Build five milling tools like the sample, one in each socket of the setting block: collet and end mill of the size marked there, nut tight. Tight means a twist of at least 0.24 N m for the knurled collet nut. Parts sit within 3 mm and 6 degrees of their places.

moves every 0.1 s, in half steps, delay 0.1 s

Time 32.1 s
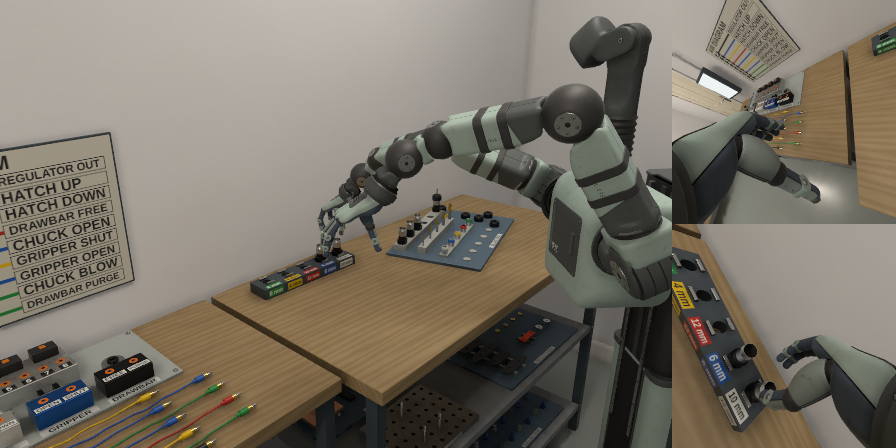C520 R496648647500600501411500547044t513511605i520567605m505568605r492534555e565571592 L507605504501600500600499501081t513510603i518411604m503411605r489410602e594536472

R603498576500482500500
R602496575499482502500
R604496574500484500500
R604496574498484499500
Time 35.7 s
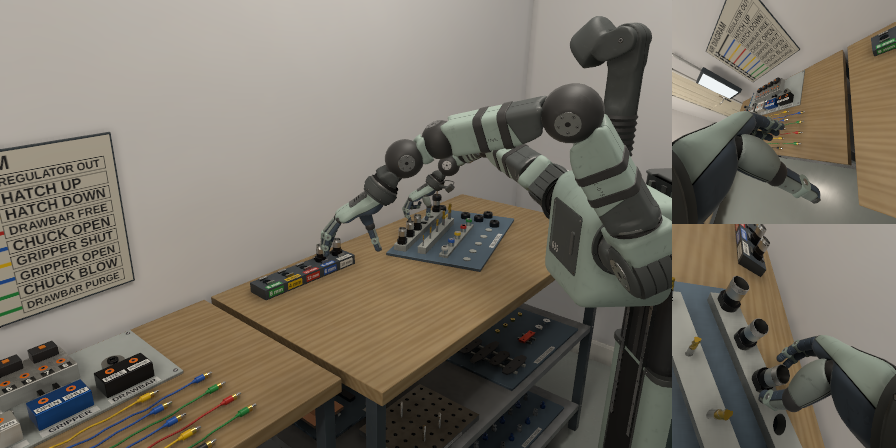C520 R565659700500600500400500508044t513511605i520567605m505568605r492534555e606584645 L507605504501600500600499501081t513510603i518411604m503411605r489410602e593536472

Rm500495500
Rt500505500i500495500m500495500
Rt500504500i500495500m500495500
Rt500504500i500495500m500495500
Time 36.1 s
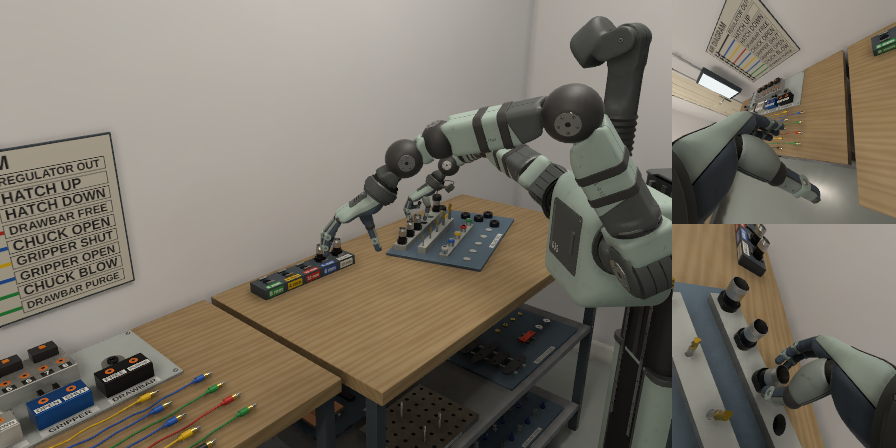C520 R565659700500600500400500508031t513518605i520561605m505562605r492534555e606584645 L507605504501600500600499501081t513510603i518411604m503411605r489410602e593536472

Rt500504500i500495500m500495500
Rt500504500i500495500m500495500
Rt500505500i500495500m500495500
Rt500505500i499495500m500501500
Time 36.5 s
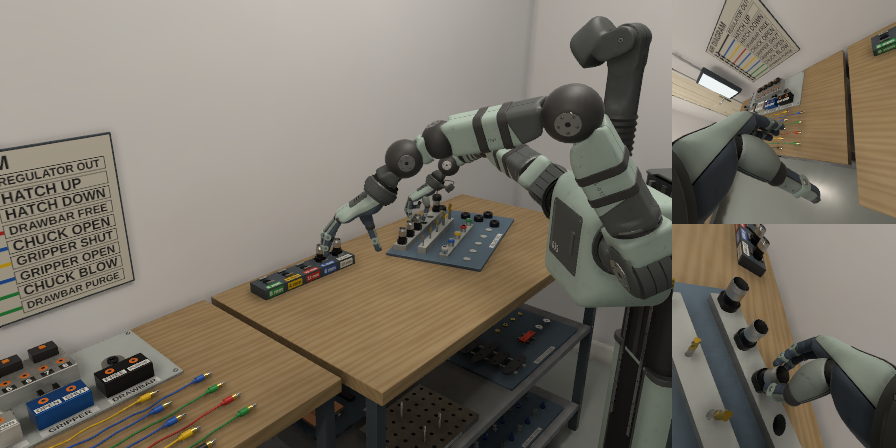C520 R565659700500600500400500508021t513522605i520555605m505556606r492534555e606584645 L507605504501600500600499501081t513510603i518411604m503411605r489410602e593536472

Rt500503499i499498500m500498499
Rt500510497i499496499m500494498r500500499
Rt501514495i499493497m500491497r500500497
Rt501513496
Rt501514496i499492498m500492497r500500498
Ri499493498r500500498
Rr500500498
hold
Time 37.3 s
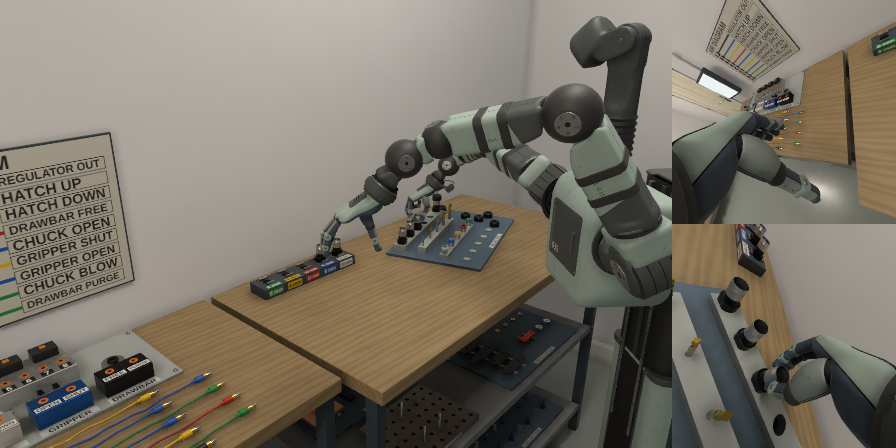C520 R565659700500600500400500508018t513524604i520553605m506555605r492534551e606584645 L507605504501600500600499501081t513510603i518411604m503411605r489410602e593536472

Rm499492497r500500498
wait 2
R503478497r500501498
R503458497
R498432493t501515496i499493498
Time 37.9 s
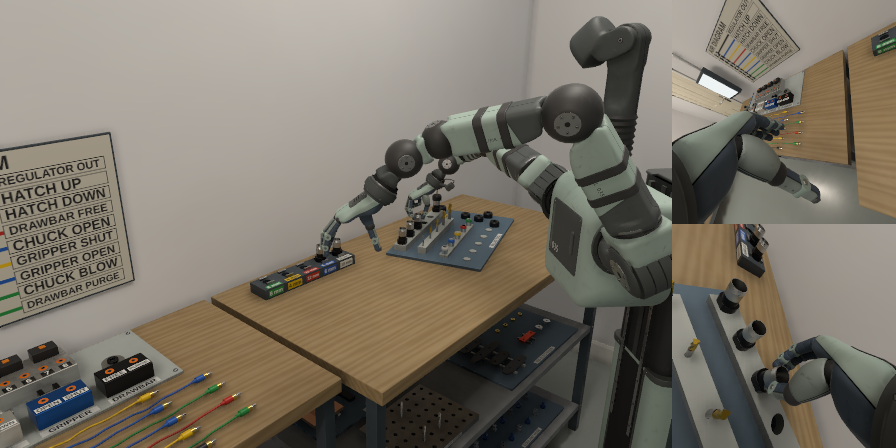C520 R565657700500600500400500508018t513524604i520553605m505555605r492534548e606583644 L507605505501600500600499501081t513510603i518411604m503411605r489410602e593536472

R493418489m500492497r500501499
R476422475500502500500t501517495i498492498m500491497
R457438460500506500500t501519493i498491497m500490496r500501500
R433464443500508500500t501520493i498490497m500489496r500501500e430458446
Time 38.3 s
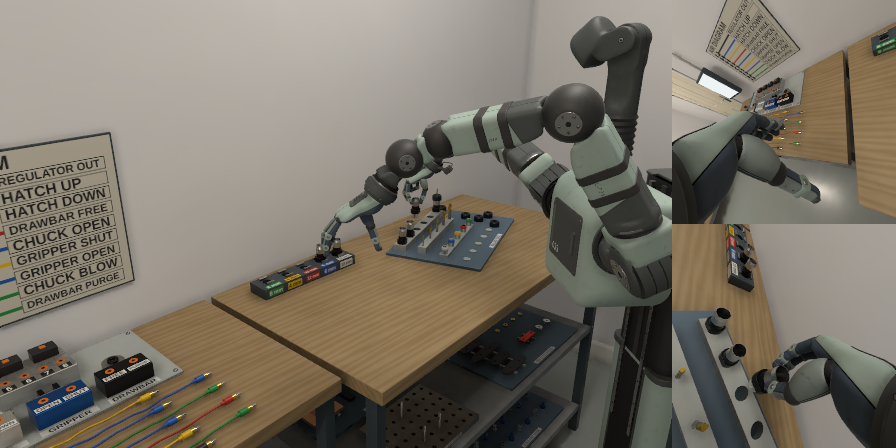C520 R561642697500600500400500509017t513524604i520553605m505555605r492535547e605574641 L507605504501600500600499501081t513510603i518411604m503411605r489410602e593536472

R414480428500508500500
R403492419500510500500m499489496
R405496418500510500500
R405496418500510500500
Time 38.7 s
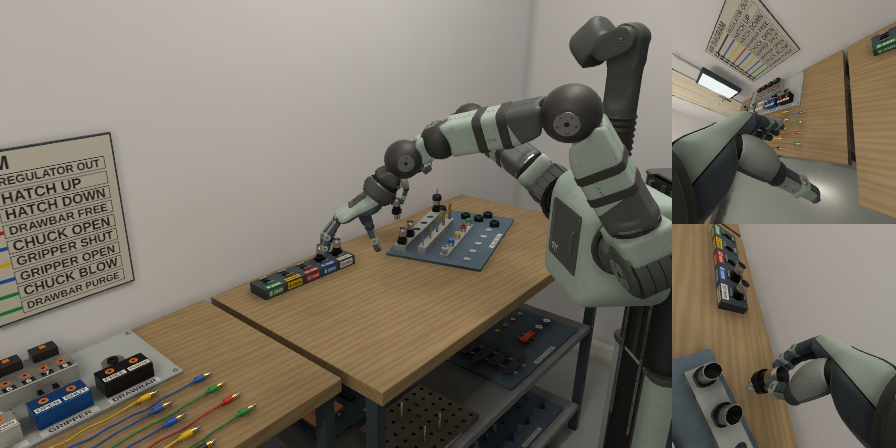C520 R543639682500600500401500516017t513524604i520553605m505555606r492536547e589566627 L507605504501600500600499501081t513510603i518411604m503411605r489410602e593536472

R403496416500510500500
R402496418500512500500
R403496419501512498500
R401494419503510500500
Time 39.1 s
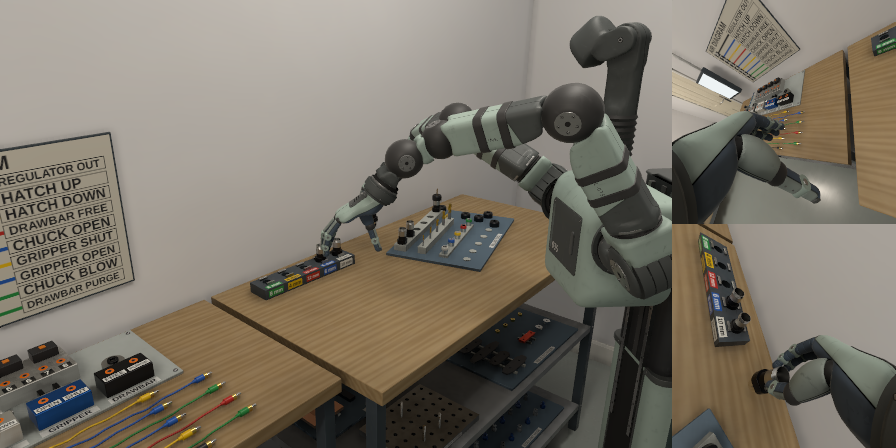C520 R522639666501600500403500524017t513525604i520552605m504555606r492536547e577563612 L507605504501600500600499501081t513510603i518411604m503411605r489410602e593536472

R403494419502510501500
R403494419502510501500
R402496418500510500500
R402496418500512500500
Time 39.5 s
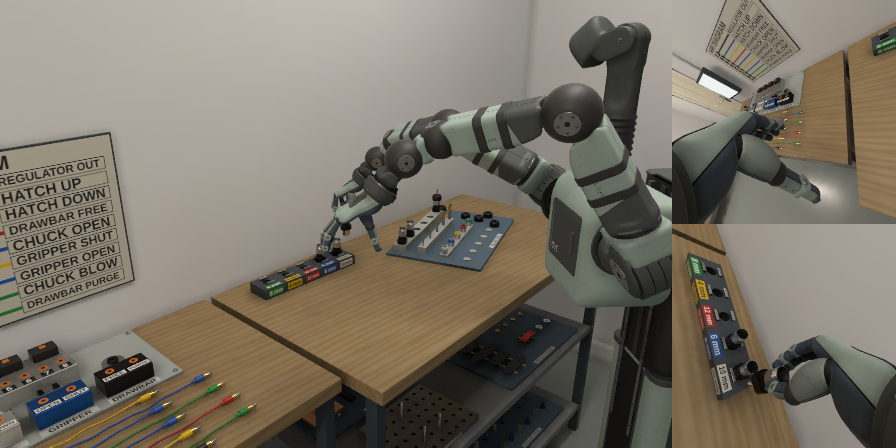C520 R501639649501600501405500530017t513525604i520552605m504555606r492536547e569565598 L507605504501600500600499501081t513510603i518411604m503411605r489410602e594536472

R405496420500512500500
R410502424502510501500
R419512432502508501500
R438534447502506501500
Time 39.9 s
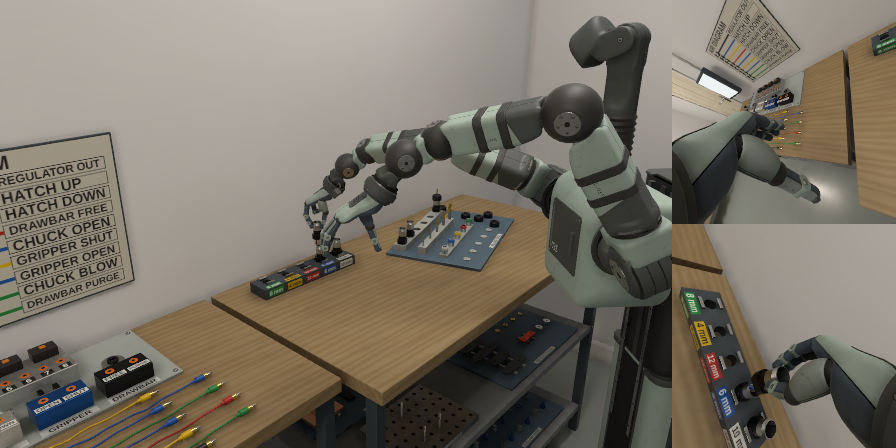C520 R480640633501600501407501538017t513525604i520552605m504555606r492536547e564572591 L507605504501600500600499501081t513510603i518411604m503411605r489410602e594536472

R458550463500504503500
R480550481
R495538491500502500500
R503518497
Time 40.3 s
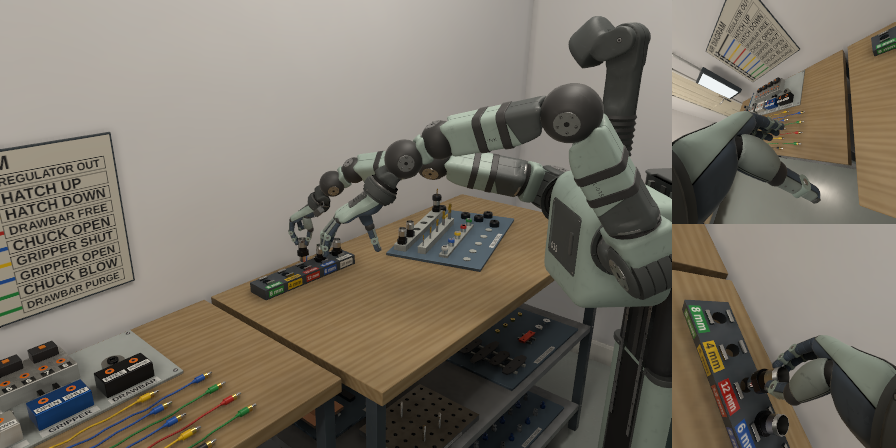C520 R472650626500600500408500540017t513525604i520552605m504555606r492536547e560584591 L507605504501600500600499501081t513510603i518411604m503411605r489410602e594536472

hold
hold
hold
hold
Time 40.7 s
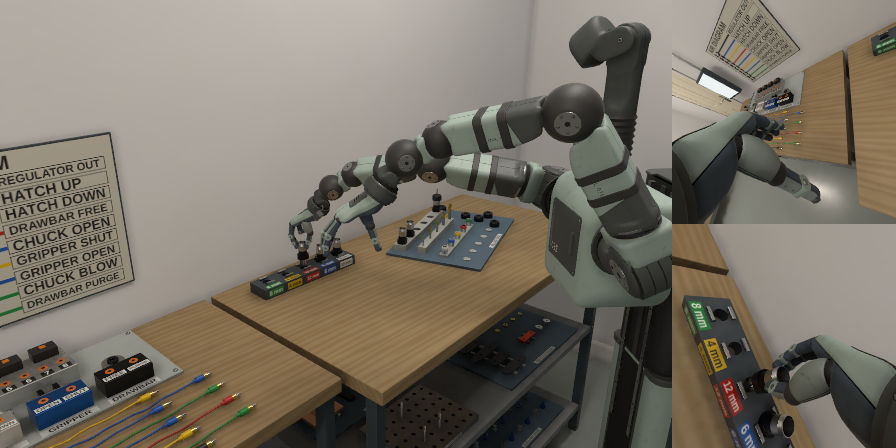C520 R472652626501600500409501541017t513525604i520552605m504555606r492536547e560586592 L507605504501600500600499501081t513510603i518411604m503411605r489410602e594536472

hold
hold
R507494498
hold
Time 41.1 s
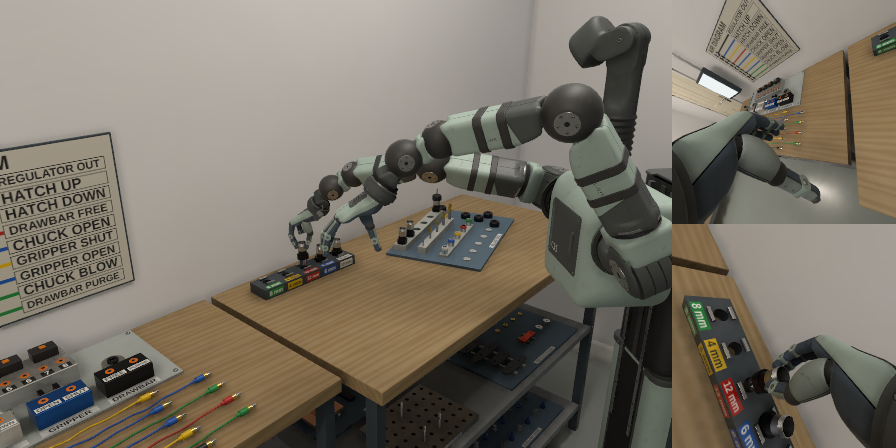C520 R472652626501600500409501541017t513525604i520552605m504555606r492536547e560586592 L507605504501600500600499501081t513510603i518411604m503411605r489410602e594536472

hold
Rt500519494m500489495
hold
hold
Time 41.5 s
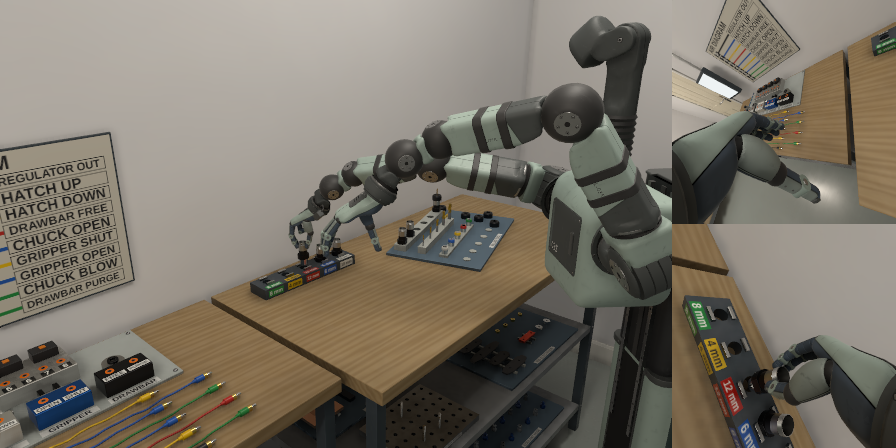C520 R472652626501600500409501541017t512524604i520552605m504555606r492536547e560586592 L507605504501600500600499501081t513510603i518411604m503411605r489410602e594536472

hold
hold
hold
R504504495502498501500
R502512494
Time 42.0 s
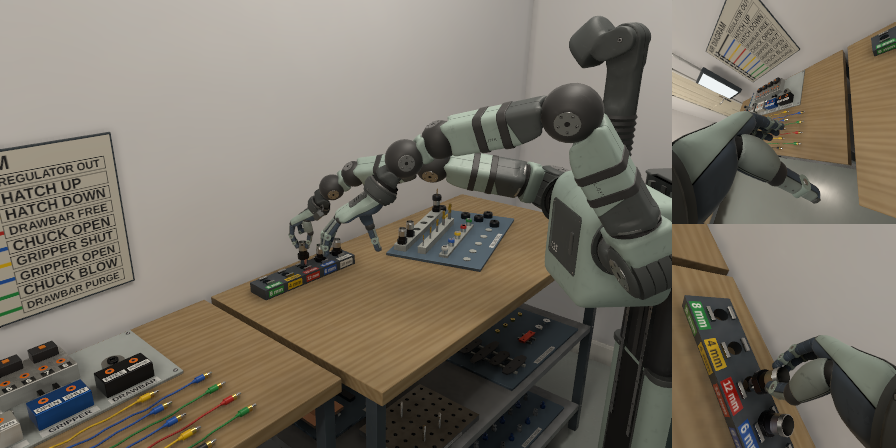C520 R472652627501600500409501541017t512524605i520552605m504555606r492536547e560586592 L507605504501600500600499501081t513510603i518411604m503411605r489410602e594536472

R502514494500498500500
R504512495
R505512497
R505514497
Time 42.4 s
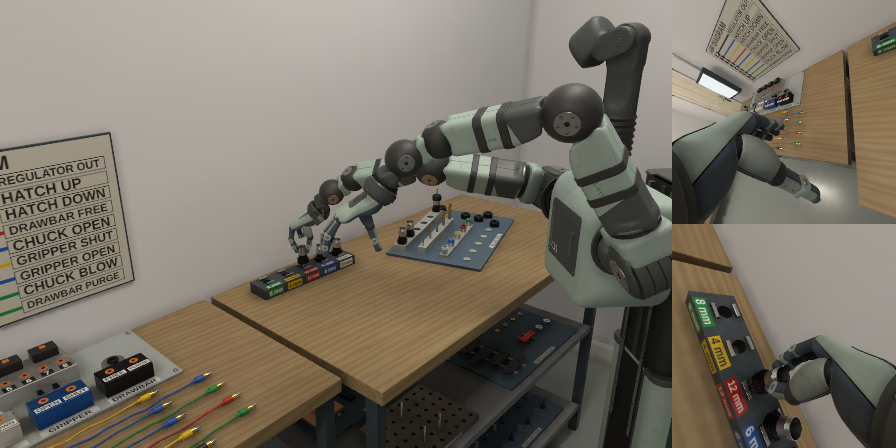C520 R472656626501600501408500540017t512524605i520552605m504555605r492536547e559588592 L507605504501600500600499501081t513510603i518411604m503411605r489410602e594536472

R505514497
R505514497
R505508497
hold
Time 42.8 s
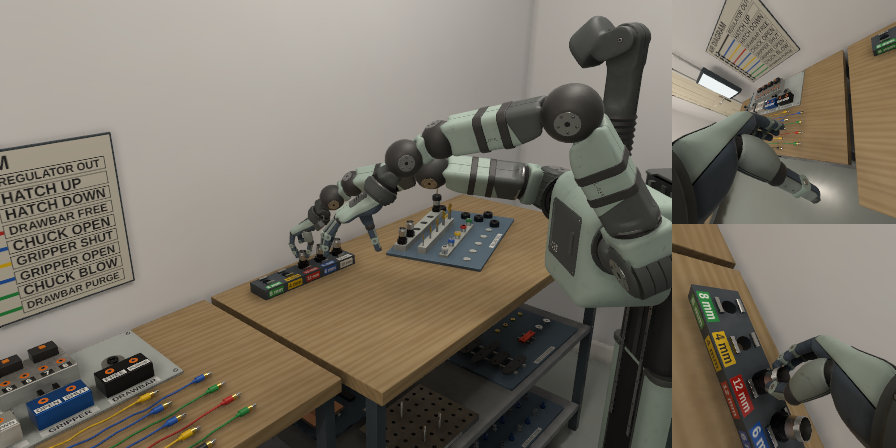C520 R472659626501600501408500539016t512524605i520552605m504555605r492536547e559590592 L507605504501600500600499501081t513510603i518411604m503411605r489410602e594536472

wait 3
Rt502520493i499492497
hold
hold
R504500498t501510497i499496499m500494498
Rt499500500i499500500m500499500
Rt500499500i500501500m500501500
Ri500501500
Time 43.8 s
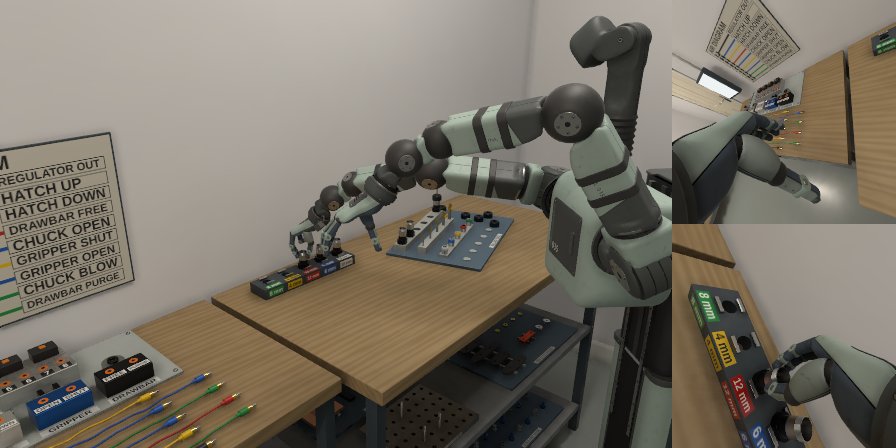C520 R472659626500600501408500540019t512522605i520552605m504556606r492536547e559590592 L507605504501600500600499501081t513510603i518411604m503411605r489410602e594536472

Rt500500499i500501500m500501500
Rt500499500i500501500m500501500
Rt500496500i500506500m500505500
Rt500492500i500511500m500508500r500499504
Rm501507500r500498505
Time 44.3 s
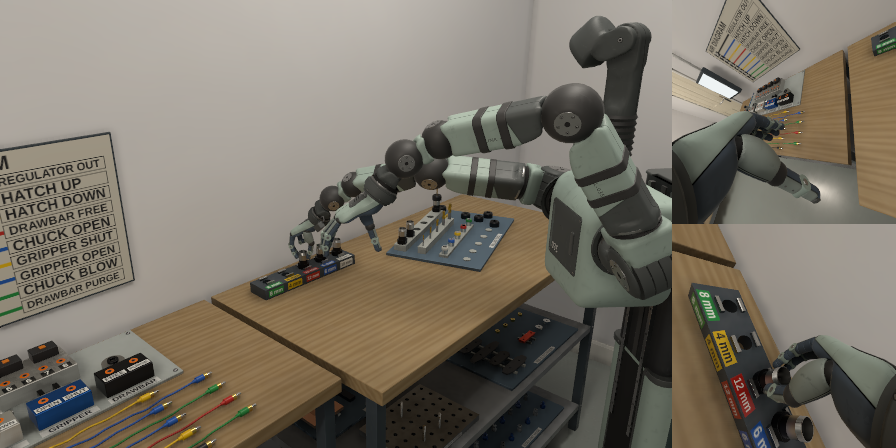C520 R472660626501600501408500540023t512520605i520555605m504558606r492536547e559590592 L507605504501600500600499501081t513510603i518411604m503411605r489410602e594536472

Rt501496500m501503500r500498506
Rr500499504
Rr500500503
Rr500500502
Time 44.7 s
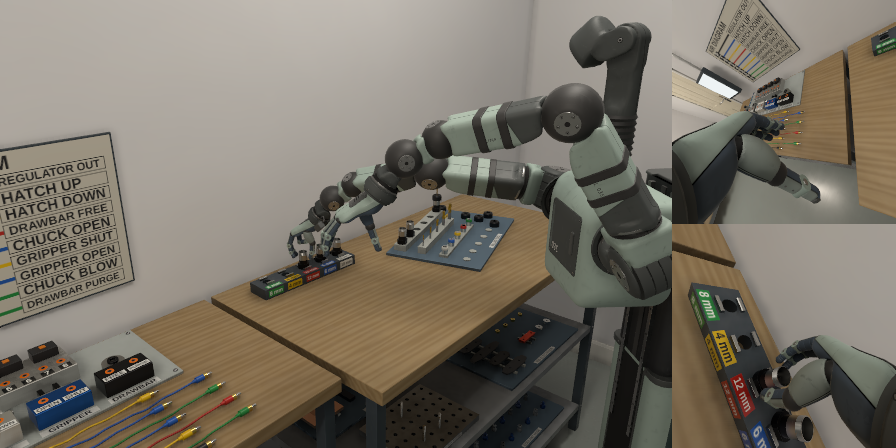C520 R472660626501600501408500540038t512514605i520564605m505564606r492534553e559590592 L507605504501600500600499501081t513510603i518411604m503411605r489410602e594536472

hold
hold
R505472497
R505446497
R504414495
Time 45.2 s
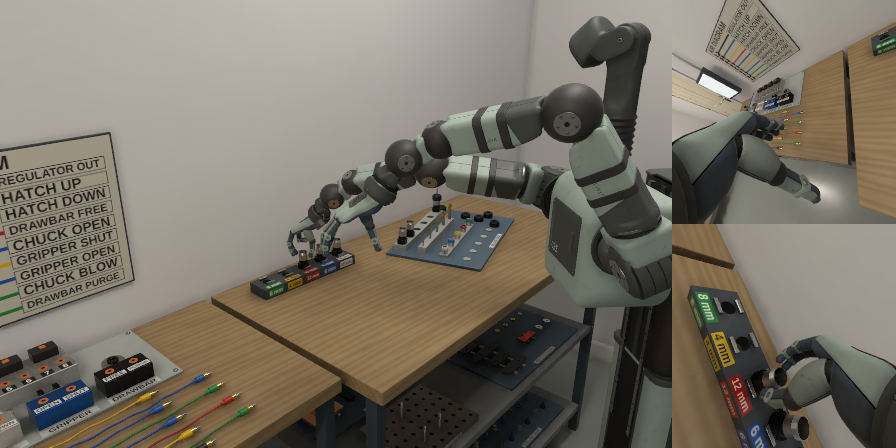C520 R472656626500600501408500540038t513514605i520565605m505564606r492534555e559589592 L507605504501600500600499501081t513510603i518411604m503411605r489410602e594536472

R504400495
R505412497
R506440499
R504472498
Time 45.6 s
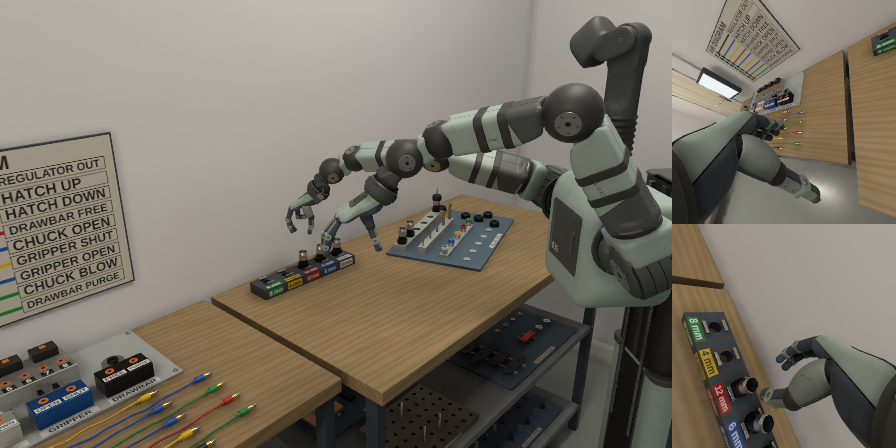C520 R472639626500600501408500540038t513514605i520565605m505564606r492534555e561579591 L507605504501600500600499501081t513510603i518411604m503411605r489410602e594536472

R503490497
hold
hold
B501501500
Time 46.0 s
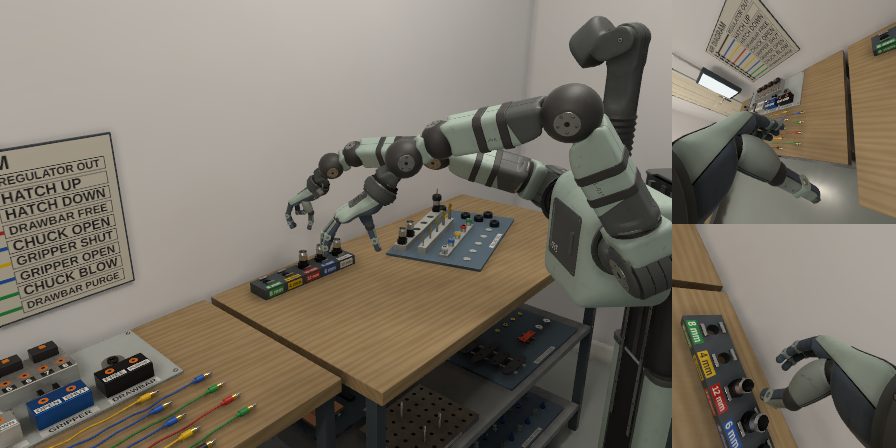C520 R472637626501600501408500540038t513514605i520565605m505564606r492534555e562577592 L507605504501600500600499501081t513510603i518411604m503411605r489410602e594536472

B506506500
B517517500
B528528500
B536535500
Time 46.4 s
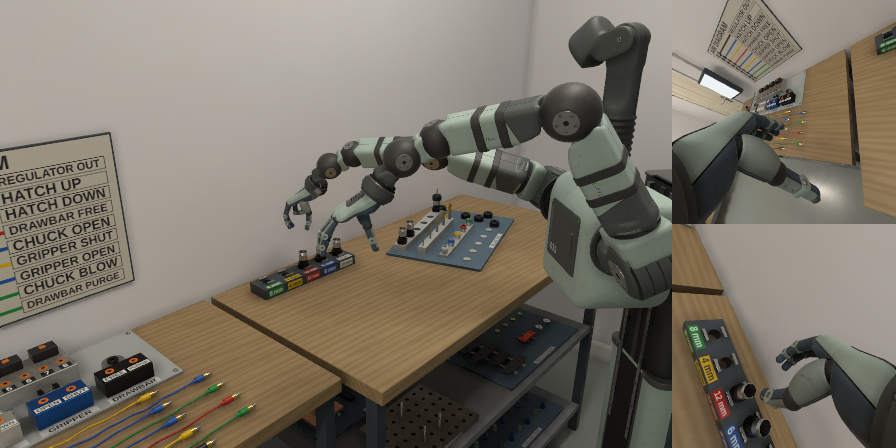C520 R469636623500600500408500540038t513514605i520565605m505564606r492534555e559578589 L504604502501600499600499500081t513510603i518411604m503411605r489410602e591536470

B538537500
B535534500
B527526500
B515514500
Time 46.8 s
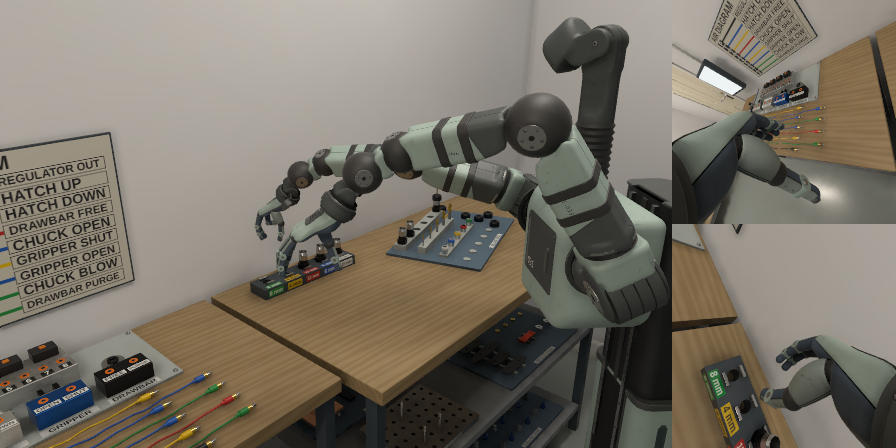C520 R451637605501600501408501540038t513514605i520565605m505564606r492534555e544578574 L486606484502600501600498501081t513510603i518411604m503411605r489410602e576536455

hold
hold
hold
hold
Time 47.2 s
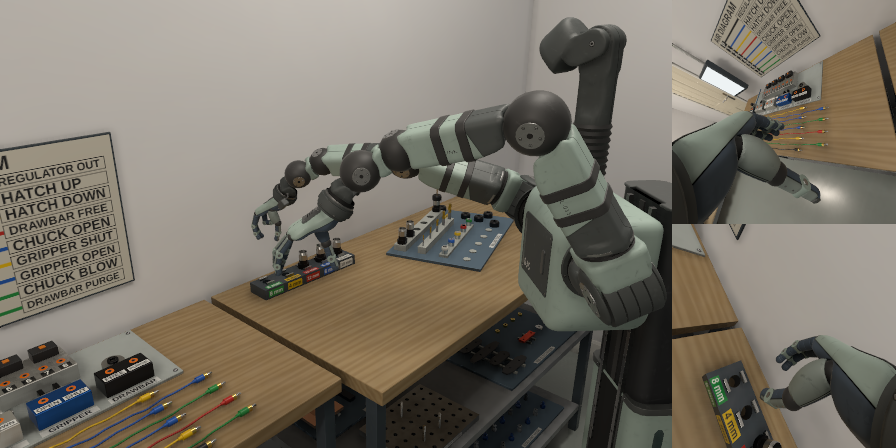C520 R452636606500600500408500540038t513514605i520565605m505564606r492534555e541577571 L487604484501600500600499500081t513510603i518411604m503411605r489410602e573536451

hold
hold
hold
hold
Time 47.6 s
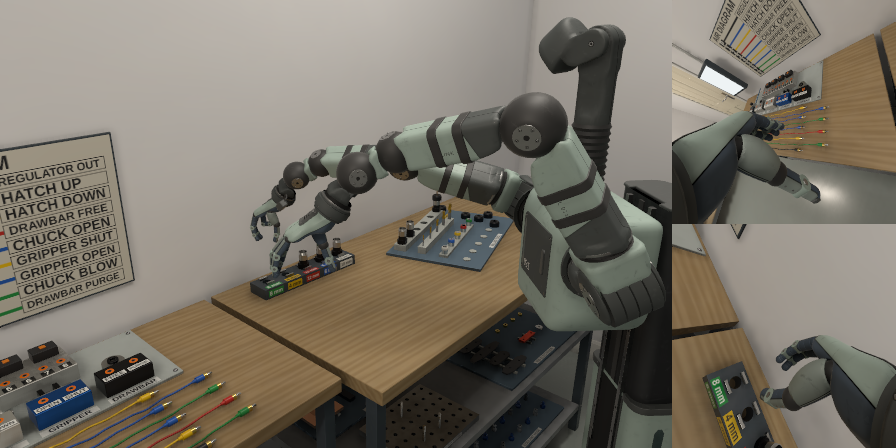C520 R450637604501600501408501540038t513514605i520565605m505564606r492534555e541578571 L485605483501600500600499501081t513510603i518411604m503411605r489410602e572536451

hold
hold
R518500509500498500500t500498500i500502500m500502500
R538502523t500497500i500503500m500504500
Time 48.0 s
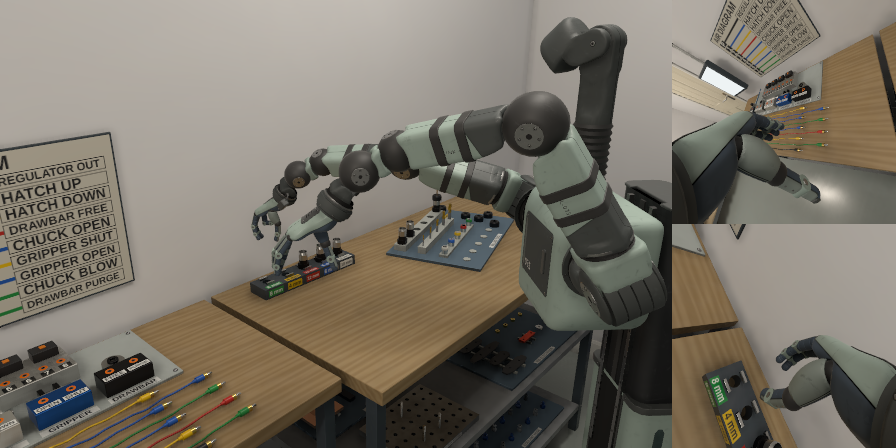C520 R451637605501600501408500539038t513514605i520565605m505564606r492534555e541577571 L486605483501600500600499501081t513510603i518411604m503411605r489410602e572536451

R566502543500496500500
R586504556500492500500
R599506568500492500500
R603508573500492500500
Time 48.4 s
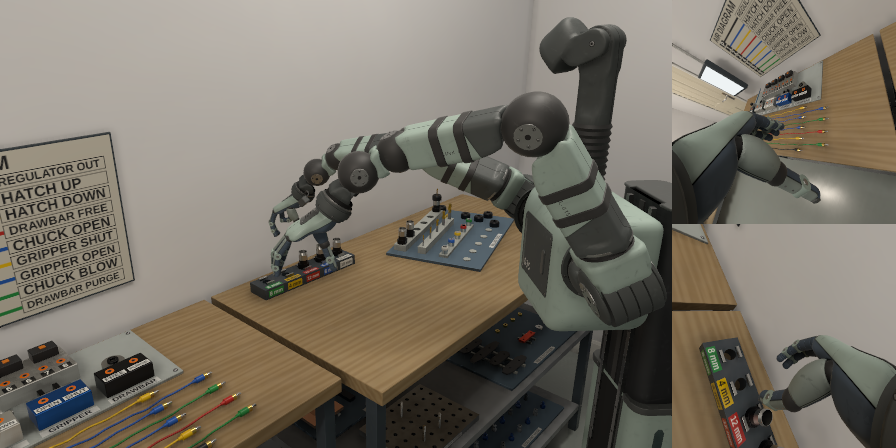C520 R465638615500600501407500536044t513511605i520567605m505568606r492534555e544569570 L486605483501600500600499501081t513510603i518411604m503411605r489410602e572536451

R603510573500492500500
R604510574500490500500
R603508573500490500500
R603506573500490500500
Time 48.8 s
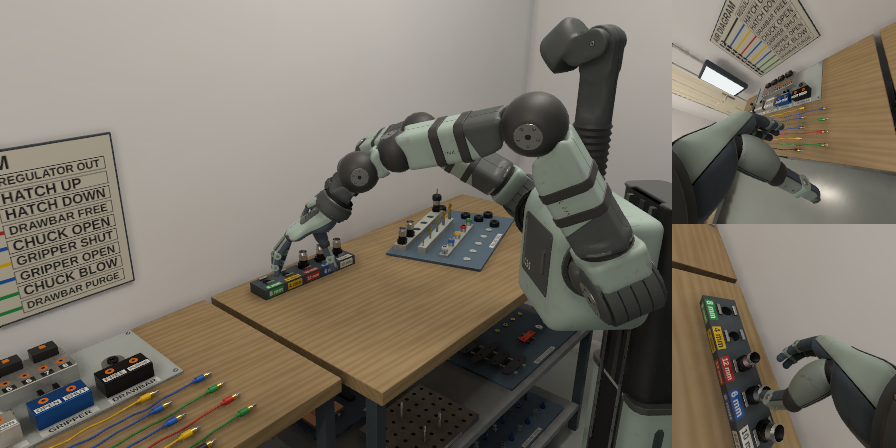C520 R486640631500600501404500529044t513511605i520567605m505568606r492534555e549563577 L486605483501600500600499501081t513510603i518411604m503411605r489410602e572536451

R603506573500492500500e529502562
R603508573500492500500e531508566
R603510573498492499500e537512571
R603508573500490500500
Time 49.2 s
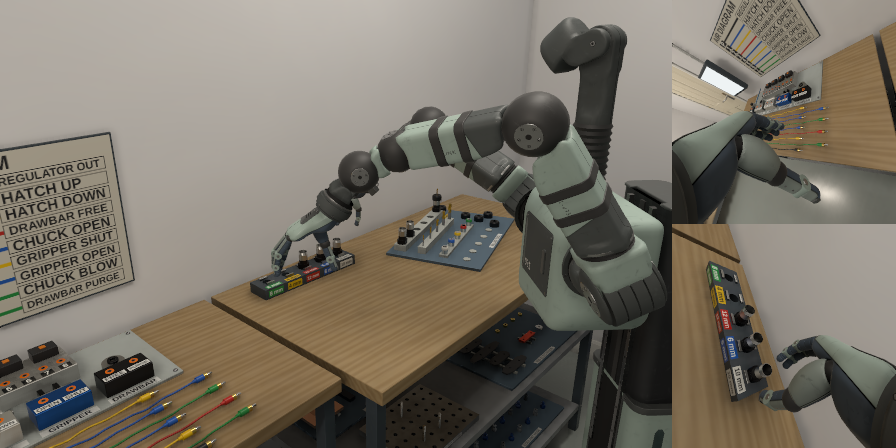C520 R507642647500600501403500523044t513511605i520567605m505568606r492534555e556562589 L486605483501600500600499501081t513510603i518411604m503411605r489410602e572536451

R604508574500490500500
R604508574500490500500
R604508574500492500500
R604508574500492500500
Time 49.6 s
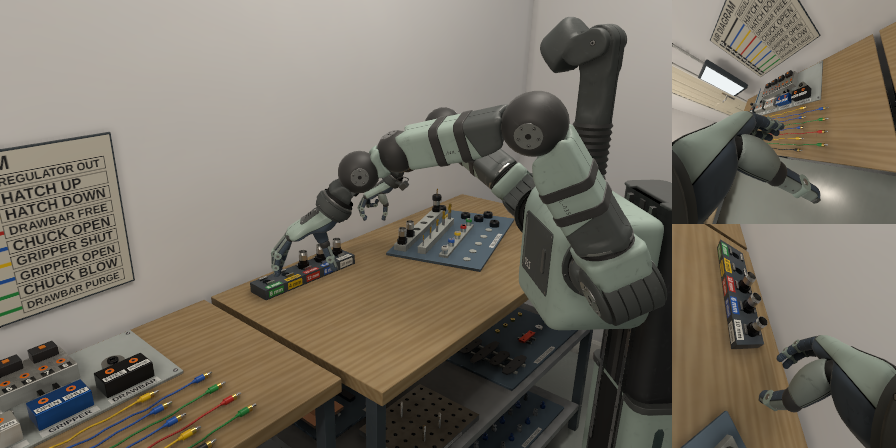C520 R529644663500600501401500516044t513511605i520567605m505568606r492534555e567565605 L486605483501600500600499501081t513510603i518411604m503411605r489410602e572536451

R602508575500492500500
R599508572500492500500
R587510561500492500500
R570512547500494500500
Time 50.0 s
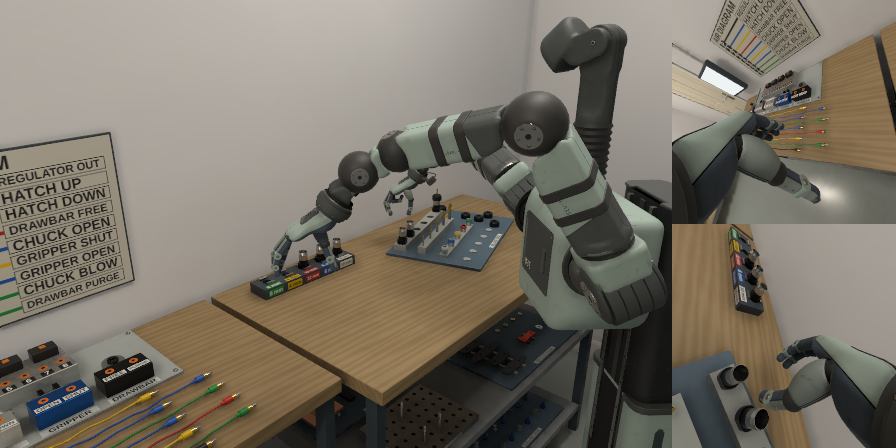C520 R550647679501600501401500511044t513511605i520567605m505568606r492534555e585574620 L486605483501600500600499501081t513510603i518411604m503411605r489410602e572536451

R544514528500496500500
R521516512
R507510503
hold
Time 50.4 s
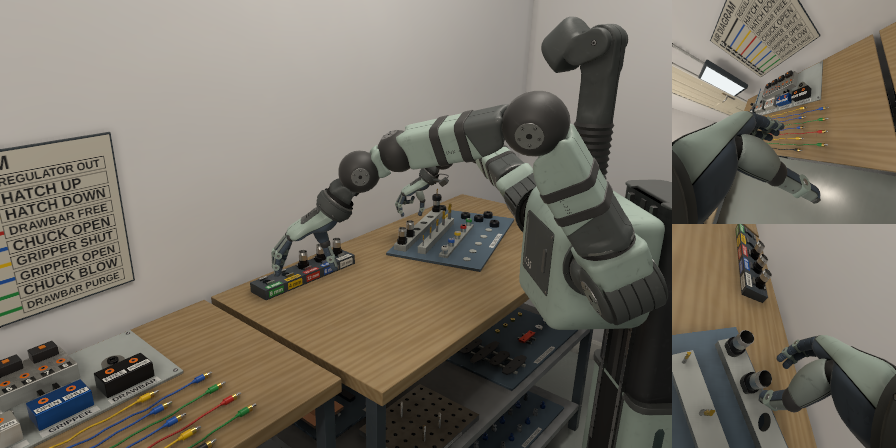C520 R557650685500600500400500508044t513511605i520567605m505568606r492534555e597584627 L486605483501600500600499501081t513510603i518411604m503411605r489410602e572536451

hold
hold
hold
hold
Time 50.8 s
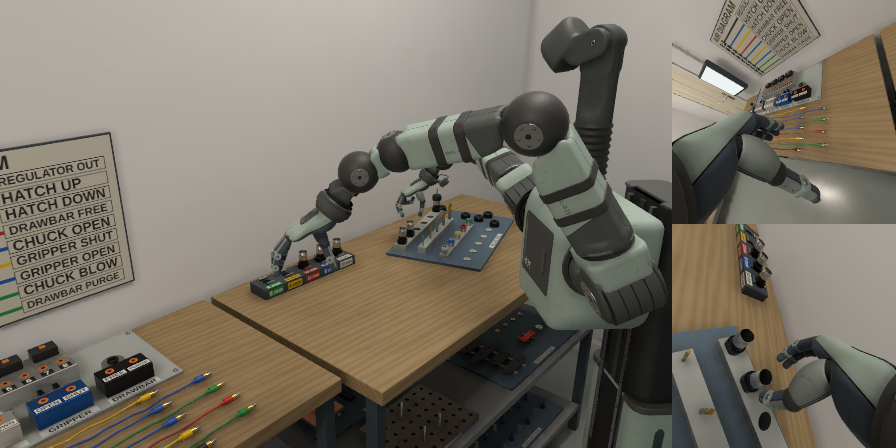C520 R557650685501600500400500508044t513511605i520567605m505568606r492534555e598585627 L486605483501600500600499501081t513510603i518411604m503411605r489410602e572536451

R499498494
hold
hold
R501498496
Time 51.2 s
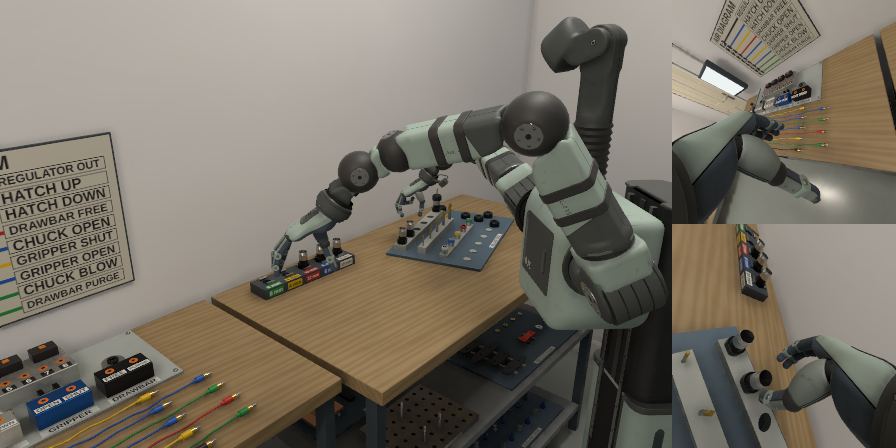C520 R557650685501600500400501508044t513511605i520567605m505568606r492534555e597584627 L486605483501600500600499501081t513510603i518411604m503411605r489410602e572536451

hold
hold
R503498497
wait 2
R503516497
R504536495
R505542497
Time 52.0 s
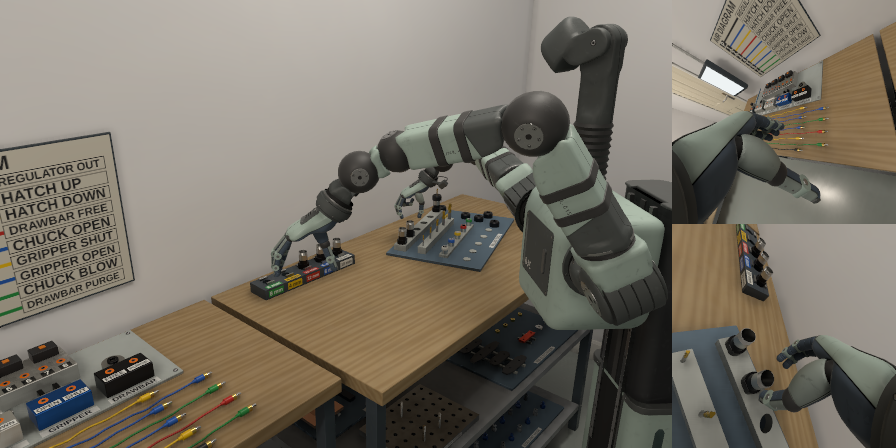C520 R557653685501600500400500508044t513511605i520567605m505568606r492534555e597585627 L486605483501600500600499501081t513510603i518411604m503411605r489410602e572536451

R504534498
R503518497
hold
hold
